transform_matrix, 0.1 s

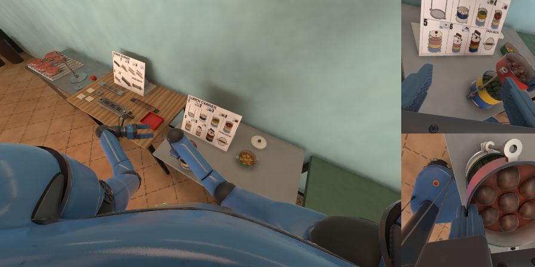R 397 164 1030, 1 0 -100, 91 -41 1, 4. L 508 378 1087, 44 -79 -43, -75 -58 31, 94. Base. Camera 100 10 1758, 54 7 -84, 14 -99 0
right matrix: 0.409 0.912 0.009 0.397 0.912 -0.409 0.002 0.164 0.005 0.007 -1.000 1.030; gripper: 0.004
left matrix: 0.497 -0.749 0.439 0.508 -0.183 -0.585 -0.790 0.378 0.848 0.312 -0.428 1.087; gripper: 0.094
base: 0.000 0.000 0.000

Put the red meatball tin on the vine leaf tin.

right matrix: 0.409 0.912 0.014 0.396 0.912 -0.409 0.000 0.165 0.005 0.013 -1.000 1.025; gripper: 0.000
